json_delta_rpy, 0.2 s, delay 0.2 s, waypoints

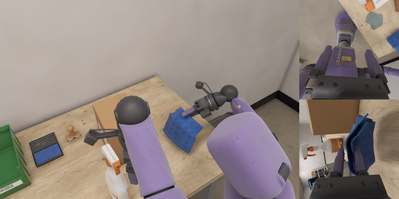R 247 -377 154, 81 31 -49, -32 -47 -82, 20. L 327 -15 335, 0 0 -100, 0 -100 0, 68. Camera 209 295 844, 19 -72 -67, -97 -23 -3

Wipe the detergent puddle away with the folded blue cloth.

{"right": {"position": {"x": 16.8, "y": 100.2, "z": 5.8}, "rotation": {"roll": -3.8, "pitch": 4.2, "yaw": 12.5}, "grip": 0.00}, "left": {"position": {"x": 0.0, "y": -0.8, "z": 0.4}, "rotation": {"roll": -0.1, "pitch": -0.1, "yaw": 0.0}}}
